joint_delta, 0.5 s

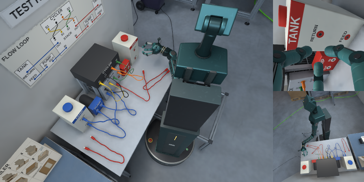R joints -21 13 90 100 -51 109, 469 371 1013, 9 92 -38, -31 -34 -89, 27, tips 0 -22 152, 19 11 152, -19 11 152. Torso joints 705. Base. Camera -508 115 2055, 47 18 -86, 25 -97 -6

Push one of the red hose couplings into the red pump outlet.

R497561514302283573501t500500500i500500500m500500500 B500500500
